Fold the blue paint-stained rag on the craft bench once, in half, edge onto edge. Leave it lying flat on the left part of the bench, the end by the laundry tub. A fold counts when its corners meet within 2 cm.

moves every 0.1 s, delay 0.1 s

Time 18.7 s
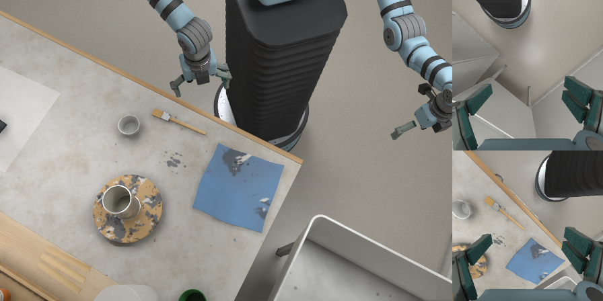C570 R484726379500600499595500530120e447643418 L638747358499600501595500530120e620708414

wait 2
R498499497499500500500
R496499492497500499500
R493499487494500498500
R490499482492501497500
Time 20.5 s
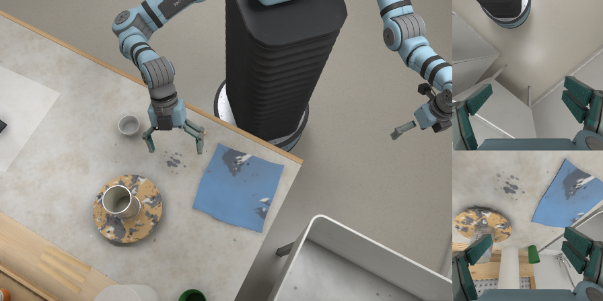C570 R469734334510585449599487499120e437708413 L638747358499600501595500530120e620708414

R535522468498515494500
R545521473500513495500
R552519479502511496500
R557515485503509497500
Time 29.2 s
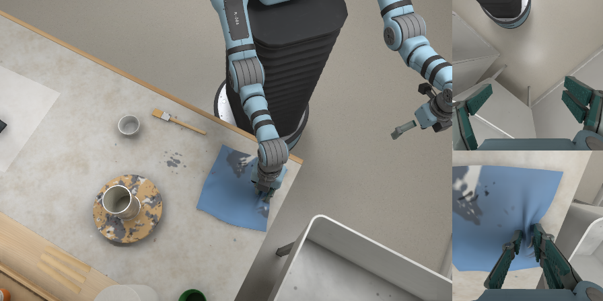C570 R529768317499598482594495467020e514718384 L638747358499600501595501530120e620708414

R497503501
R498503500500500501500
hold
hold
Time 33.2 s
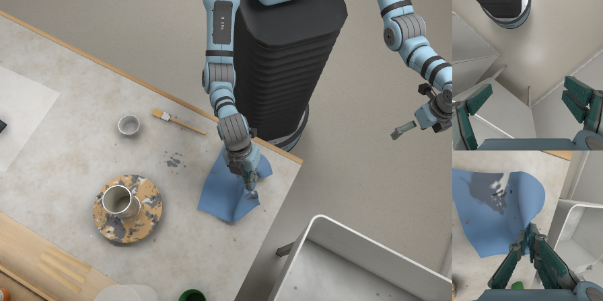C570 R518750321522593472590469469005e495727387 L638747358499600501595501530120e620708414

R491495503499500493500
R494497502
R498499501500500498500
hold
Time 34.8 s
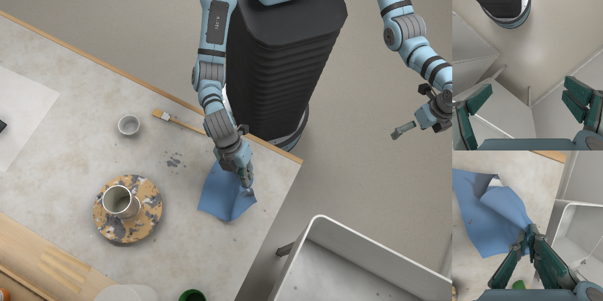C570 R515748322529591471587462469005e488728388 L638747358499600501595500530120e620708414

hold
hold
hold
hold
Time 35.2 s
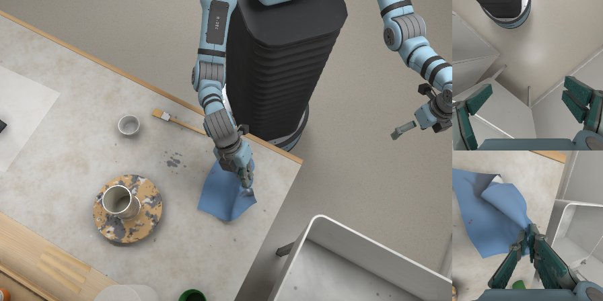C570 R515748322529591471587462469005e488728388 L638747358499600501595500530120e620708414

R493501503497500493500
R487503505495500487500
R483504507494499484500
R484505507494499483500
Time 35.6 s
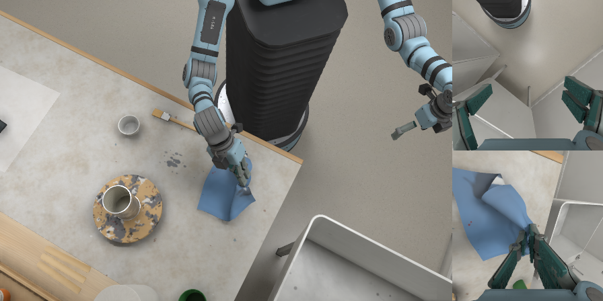C570 R512749323539586467583452471005e481730392 L638747358499600501595501530120e620708414

R486505506495500484500
R488505505495500486500
R490505504495500487500
R492506504496500488500
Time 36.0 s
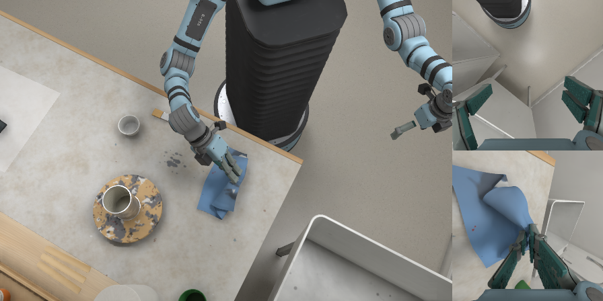C570 R506752325555574461571434475005e465732401 L638747358499600501595500530120e620707414

R492507504496500489500
R493509504496500489500
R494510503496499490500
R494511502497500491500
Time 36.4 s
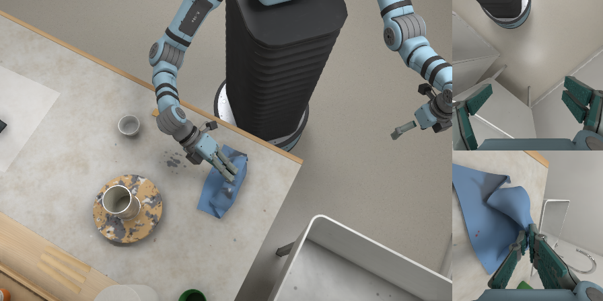C570 R503755327566562458559422479005e456732408 L638747358499600501595501530120e620708414

R495511502497500492500
R497511502498500494500
R498509501498500496500
R499509500499501497500
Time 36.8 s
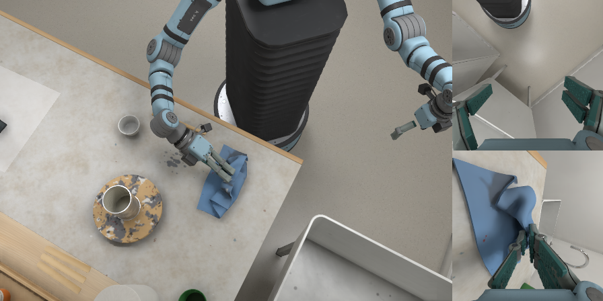C570 R502759327573553456551416482005e454733412 L638747358499600501595500530120e620708414

R500509501499501498500
R501508501
R501507501499500499500
R500507501500500498500
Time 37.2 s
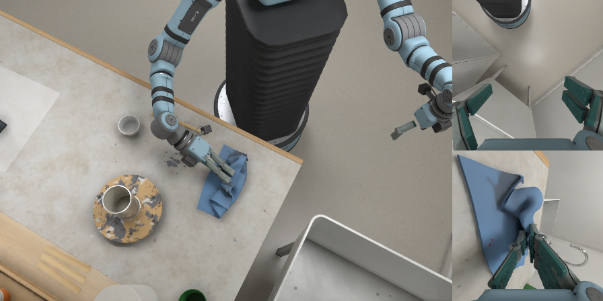C570 R502763327574550455548414483005e455735413 L638747358499600501595500530120e620708414

R501507500
R502506500
R501504500
hold
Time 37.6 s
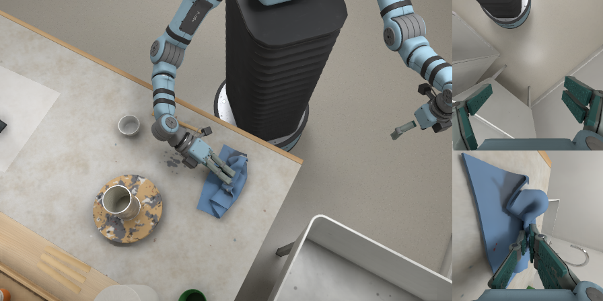C570 R502766327574549455547413483005e456736413 L638747358499600501595500530120e620708414

hold
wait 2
R502495499500499500500
R503491498500498501500
R505489498500497501500
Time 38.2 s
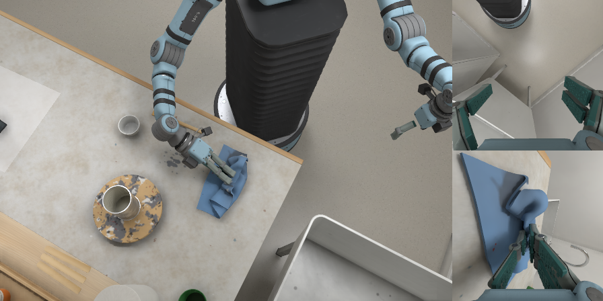C570 R502764327575550455547414483005e456736413 L638747358499600501595500530120e620708414

R506490498500498501500
R506490498500498501500
R506491498500498502500
R507491498501497501500
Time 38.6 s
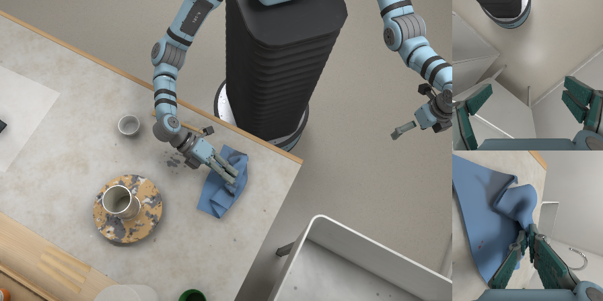C570 R504760326575551458550415485005e457735411 L638747358499600501595500530120e620708414

R507492498501498501500
R508493498500498502500
R509494497500498502500
R511494497501497502500
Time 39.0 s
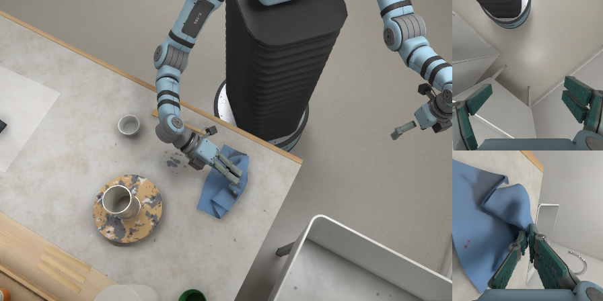C570 R508757325575554461553416486005e459734408 L638747358499600501595500530120e620708414

R511495497501497502500
R510496497500498502500
R510498497500498502500
R509500497500498502500
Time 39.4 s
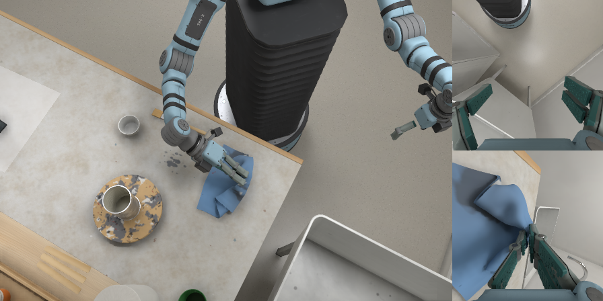C570 R512756324574556464555418487005e464734404 L638747358499600501595500530120e620708414

R509501498500499502500
R509501498500499502500
R509502498500499503500
R509503497501498503500
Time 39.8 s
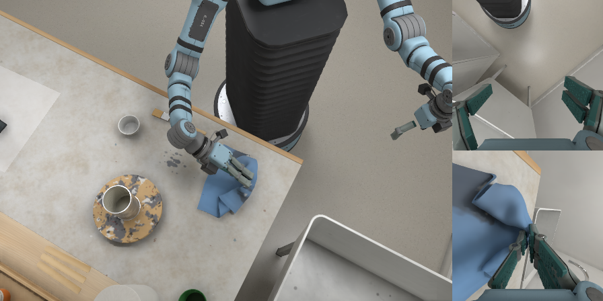C570 R516756323574558466558419488005e468735402 L638747358499600501595500530120e620708414

R508503498
R505502499
hold
hold
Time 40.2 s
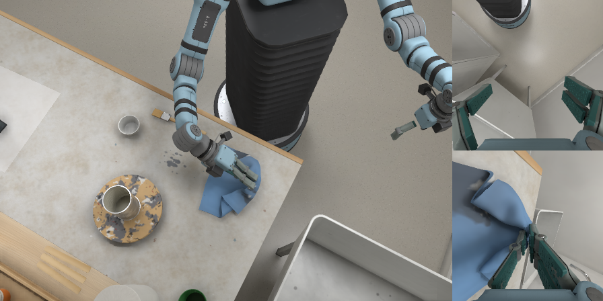C570 R518757322573560467560421488005e471735400 L638747358499600501595500530120e620708414

hold
hold
hold
L492500498499501504500
L483499496498502509500
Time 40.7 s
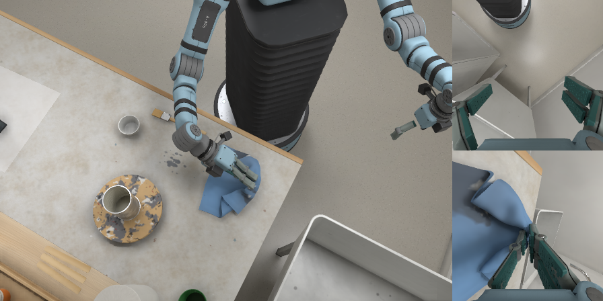C570 R518757322573560467560421488005e471735400 L638747358499600501595500530120e620708414

L476497495497502512500
L473496495496503514500
L471495495496503515500
L472493495497503515500
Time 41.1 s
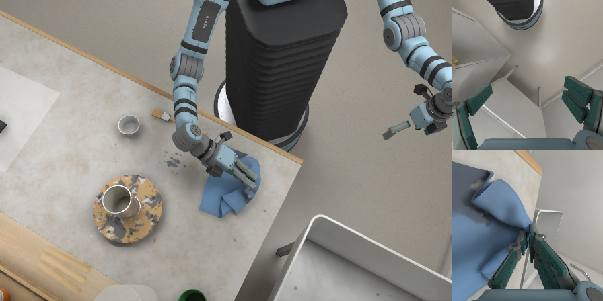C570 R518757322573560467560421488005e471735400 L629746356485599497595516527120e620708414

L472491495497503515500
L473490495496503515500
L476490496496502514500
L479491497497502512500
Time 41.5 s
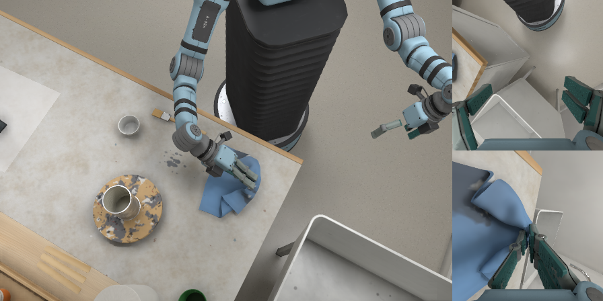C570 R518757322573560467560421488005e471735400 L618743353465594493591535522120e619708414

L483492498498502510500
L487492499498502509500
L493495500
L497498500
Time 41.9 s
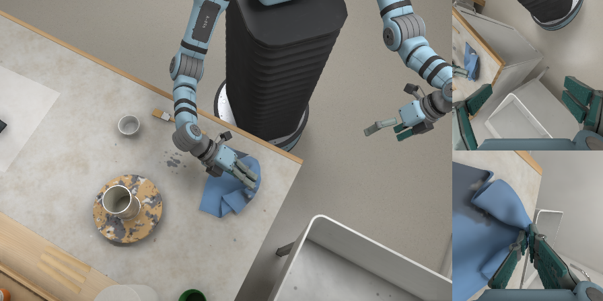C570 R518757322573560467560421488005e471735400 L610739352452587491586549518120e620708414

hold
hold
R501502499
R502505498499501499500
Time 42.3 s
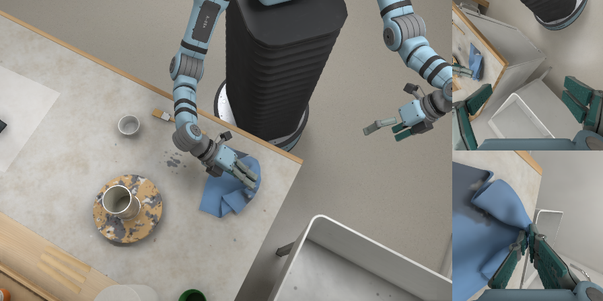C570 R518757322573560467560421488005e471735400 L610739352451586491585550517120e620708414

R503506498499502498500
R503506498499502498500
R503506498499502498500
R502507498499502498500
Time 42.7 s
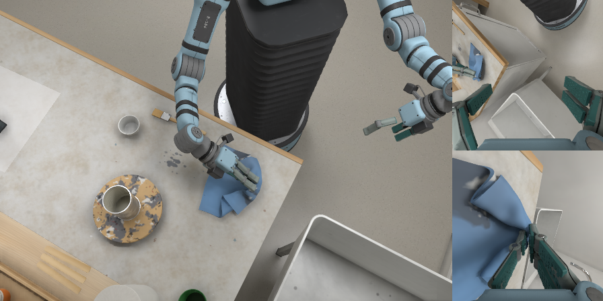C570 R520760321574558465558419487005e472736400 L610739352451586491585550517120e620708414

R501507498499502497500
R501507499
R501507499499501498500
R501508498499502498500
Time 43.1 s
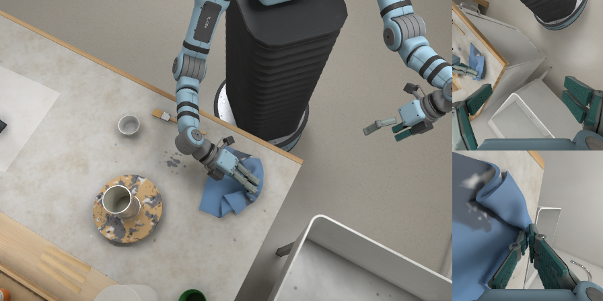C570 R520763320575555463555417487005e473737401 L610739352451586491585550517120e620708414

R502508498499502497500
R502507499500502498500
R501504499
hold
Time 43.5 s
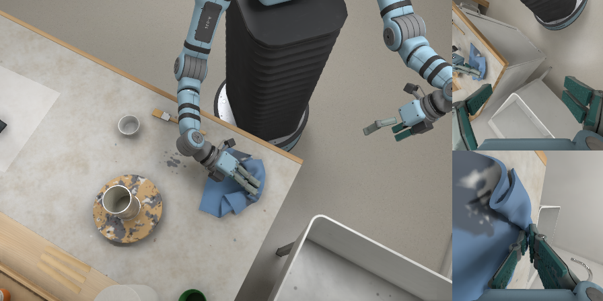C570 R521766320576553461552416486005e474738402 L610739352451586491585550517120e620708414

hold
R499500500500500499500
hold
R500500500
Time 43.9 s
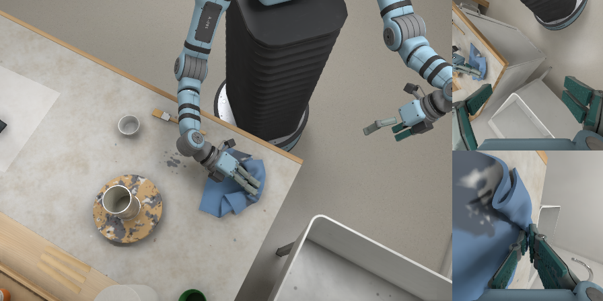C570 R521766320576552461551415486005e474738402 L610739352451586491585550517120e620708414

hold
hold
hold
R501499501
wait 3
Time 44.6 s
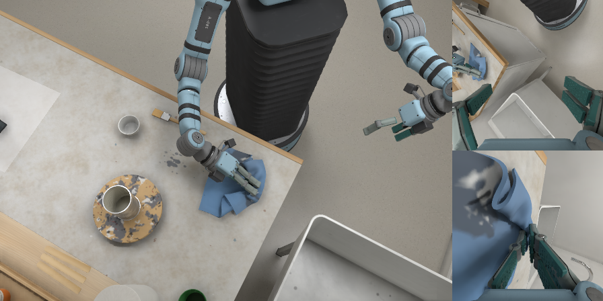C570 R521766320576552461551415486005e474738402 L610739352451586491585550517120e620708414

R502496500500500500527
R503492499
R501490500
R498490502
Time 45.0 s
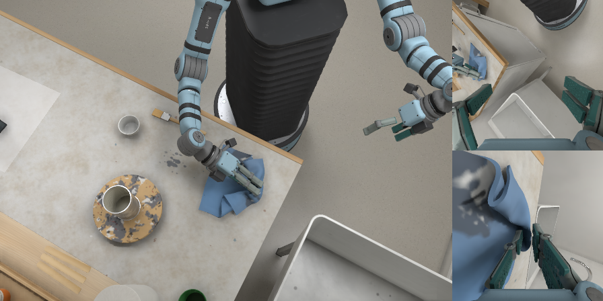C570 R522764319576552461551415486026e474738402 L610739352451586491585550517120e620708414

R492490505
R488489506
R486487507
R488485506500500500500
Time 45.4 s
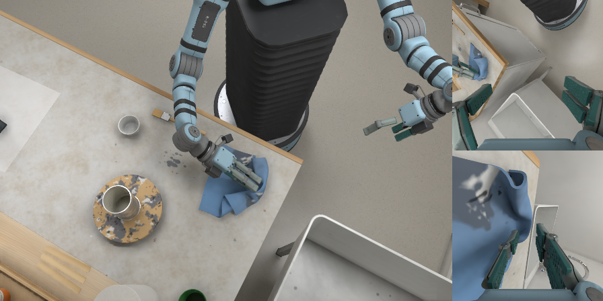C570 R518760321576552461551415486032e470737403 L610739352451586491585550517120e620708414

R491483505501499505500
R496482504503499511500
R501482501504499515500
R504484499505500515500
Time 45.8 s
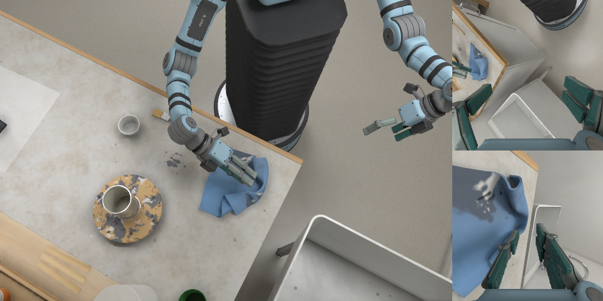C570 R515753323570561462560421484032e466735403 L610739352451586491585550517120e620708414

R504489498503500510500
hold
hold
hold
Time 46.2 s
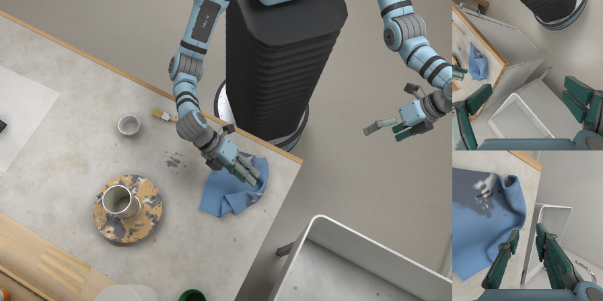C570 R516750323562570464568429482032e471733398 L610739352451586491585550517120e620708414

hold
hold
R499497489500503506500
R498495477500505511500
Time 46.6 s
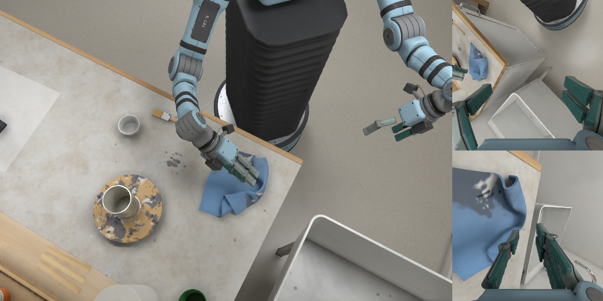C570 R516750322562570464569430482032e471733398 L610739352451586491585550517120e620708414

R499495472500506514500
R501498474500506514500
R501500477499506513500
R501502479498506512500
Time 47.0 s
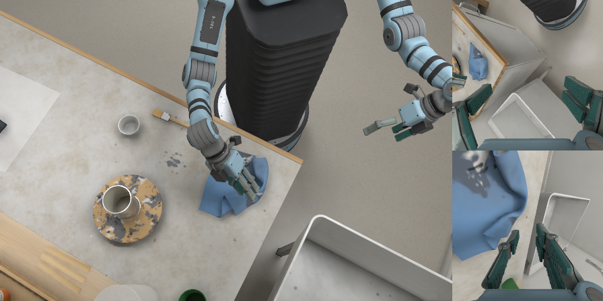C570 R516749312546580461578443476032e481728390 L610739352451587491585550517120e620708414

R501507481498505511500
R501511483498505511500
R502513487499504509500
R502513491499503508500
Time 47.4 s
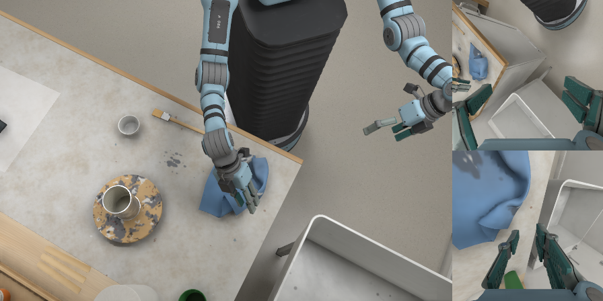C570 R516752304531585457584454472032e491724385 L610739352451587491585550517120e620708414

R501514494499502506500
R500514496499502505500
R500513497499501504500
R500511499
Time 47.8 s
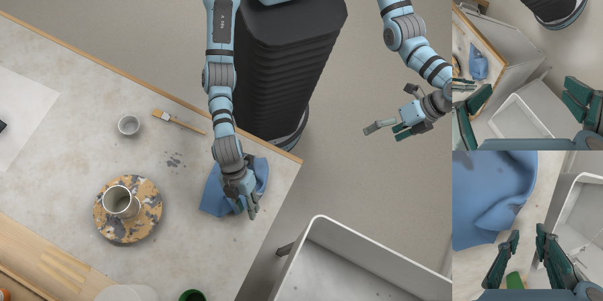C570 R517758302524587456587461469032e496723385 L610739352451586491585550517120e620708414

R500508500
hold
R500500500500500501500
hold
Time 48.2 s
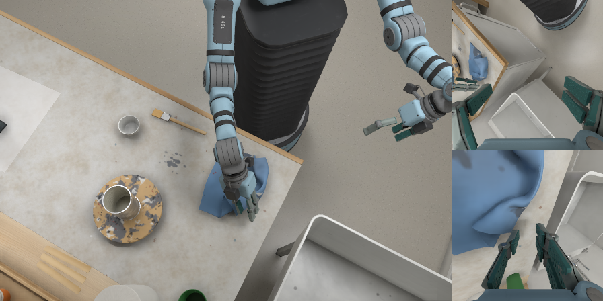C570 R517761301522587456587462470032e496724385 L610739352451586491585550517120e620708414

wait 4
R499500500
hold
hold
hold
R500501500
R499503501
R499505502
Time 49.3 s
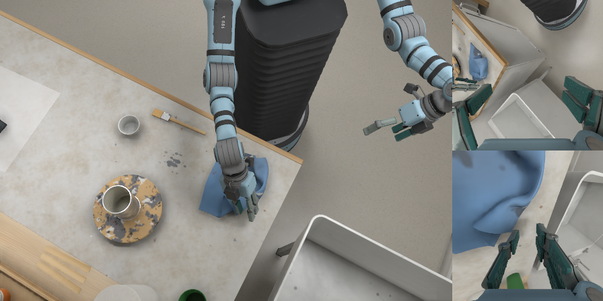C570 R516761301522587456588463470032e496723385 L610739352451586491585550517120e620708414

R499506502
R500506500
R501505500
R501504500
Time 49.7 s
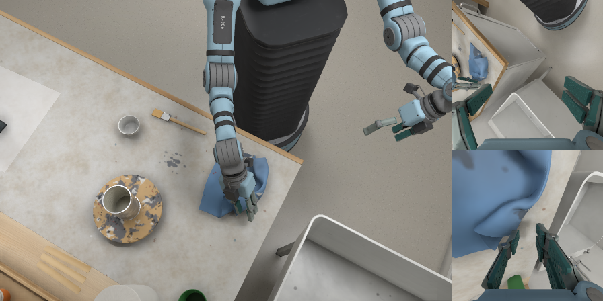C570 R516763302522587456588463470032e496725386 L610739352451586491585550517120e620708414

R501504501
R500504501
R500504500
R499504500
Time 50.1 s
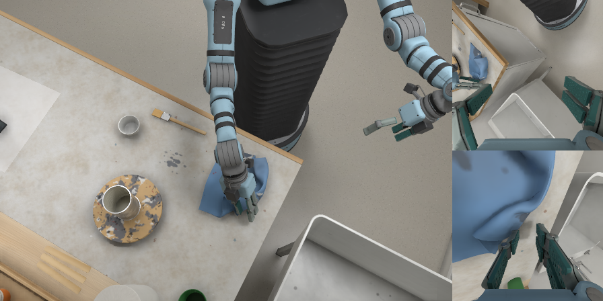C570 R516765302522587456588463470032e496725386 L610739352451586491585550517120e620708414

R500503500
R500504500
R500500500
hold
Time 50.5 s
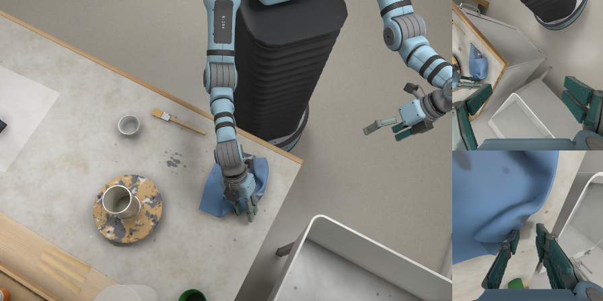C570 R516766302522587455588463470031e496725386 L610739352451586491585550517120e620708414

hold
hold
R500500500
hold
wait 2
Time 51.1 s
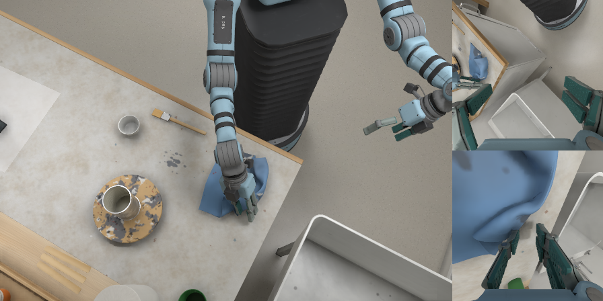C570 R516766302522587456588463470032e496725386 L610739352451586491585550517120e620708414

R501501499499501499500
R503501497
R505501495498501499500
R506501494498500499500
R507500493497500499500
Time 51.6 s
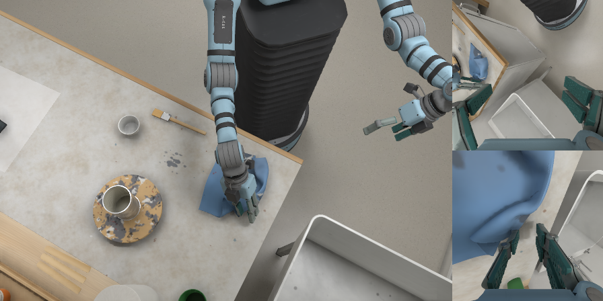C570 R517766301522586454587461469032e497725386 L610739352451586491585550517120e620708414

R507500493497501499500
R506500494498501498500
R507501495498501498500
R507500495497501499500
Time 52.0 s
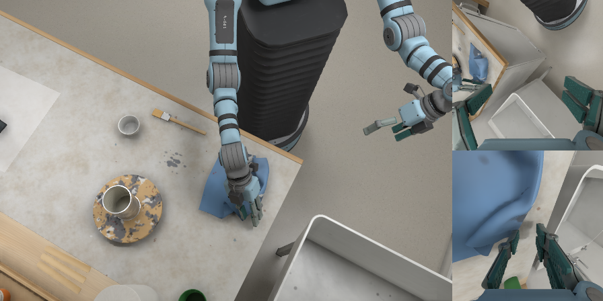C570 R520766298523584451586459470032e499724385 L610739352451586491585550517120e620708414

R507500495497501499500
R507500494
R508500494498501498500
R508500494497501498500
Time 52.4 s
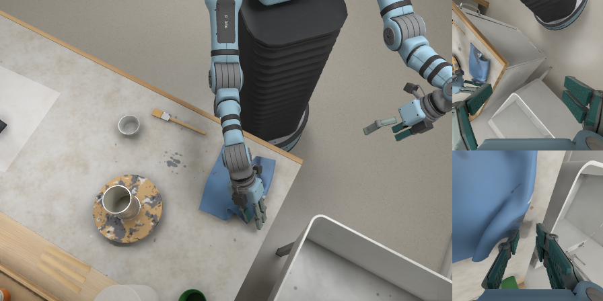C570 R523765296524582449585457470032e501723385 L610739352451586491585550517120e620708414

R508500495
R508500495498501499500
R509500495497501499500
R507499496
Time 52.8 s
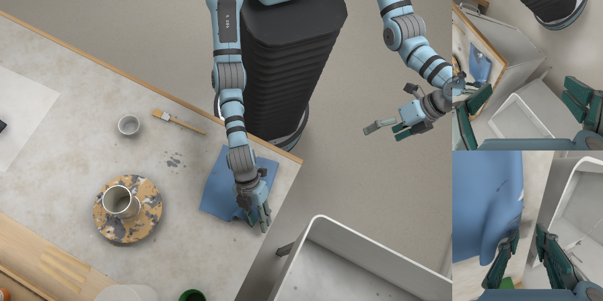C570 R526765294525580446584454470032e503722384 L610739352451586491585550517120e620708414

R504500498
hold
hold
hold
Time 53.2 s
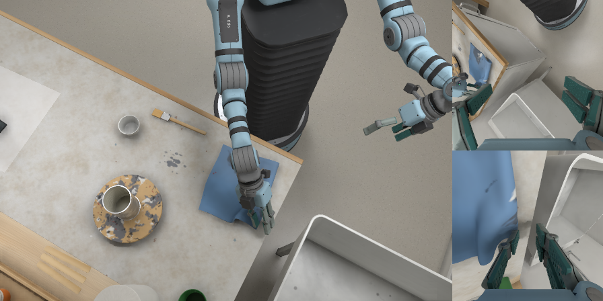C570 R528765293525579444584453471032e504722384 L610739352451586491585550517120e620708414

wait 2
R502501499499500499500
R504501497498501499500
R506500496498501499500
R507500495498501499500
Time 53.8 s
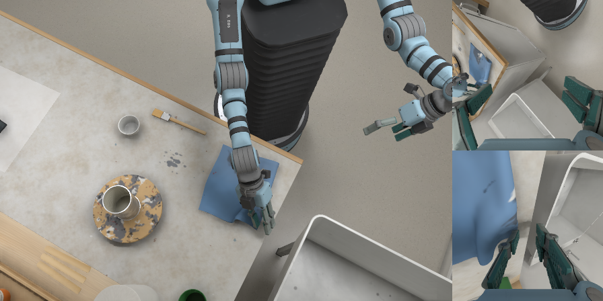C570 R529765293525578443583452471032e504722384 L610739352451586491585550517120e620708414

R507501495497501499500
R507501495497501499500
R507500496498501499500
R507500496498501498500
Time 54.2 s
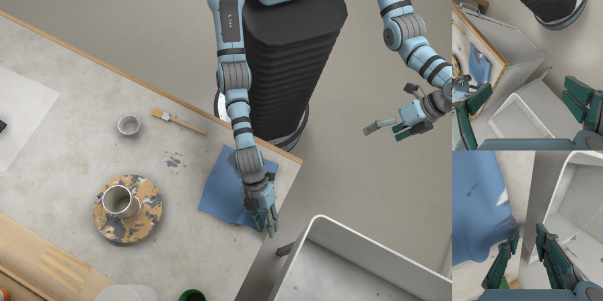C570 R531765291525576440582450472032e506721384 L610739352451586491585550517120e620708414

R505500496
hold
hold
R500501500
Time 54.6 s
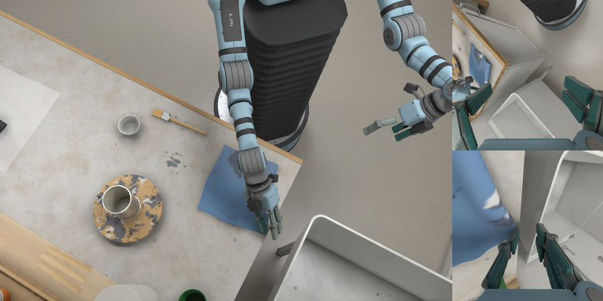C570 R533765289526575439581448472032e507720384 L610739352451586491585550517120e620708414

hold
hold
R499498500
R499494501
R498491502501500501500
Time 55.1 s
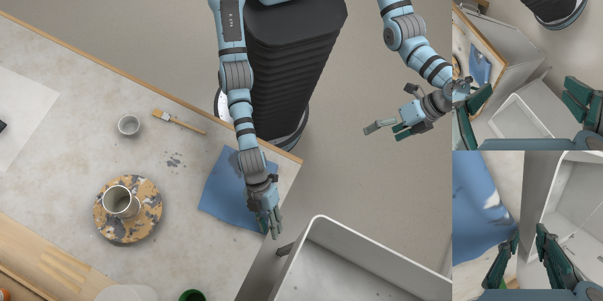C570 R533765290526575439581448472032e507720384 L610739352451586491585550517120e620708414

R497490503
R497490505502499501500
R496491507
R493489513503498501500
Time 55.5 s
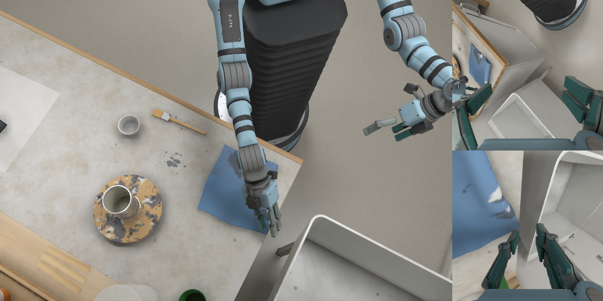C570 R532761291525576440582450471032e506721384 L610739352451586491585550517120e620708414

R490488520505498501500
R488488528506497501500
R487491532507497502500
R486494534508497502500
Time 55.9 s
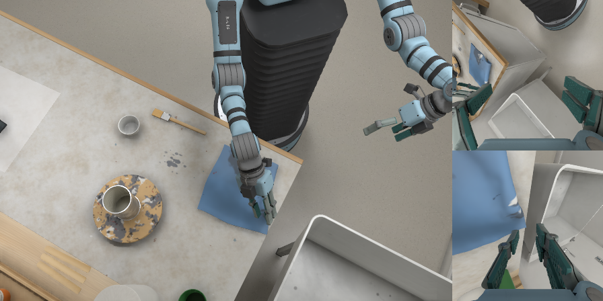C570 R528756300526580445583453471032e502727387 L610739352450586491585550517120e620708414

R486498533508497502500
R485501536509496501500
R484502538509496501500
R485503537509496501500
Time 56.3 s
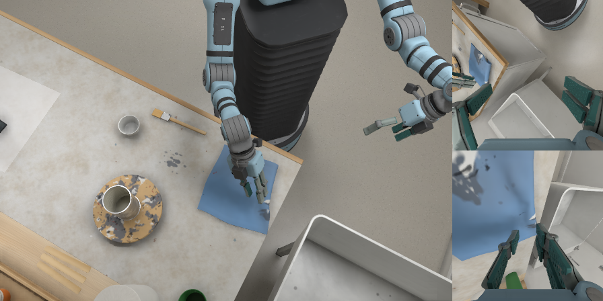C570 R521754315526585454586458470032e495733392 L610739352450586491585550517120e620708414

R486504533509497501500
R488506528509497501500
R491508521508498501500
R493510516507498501500
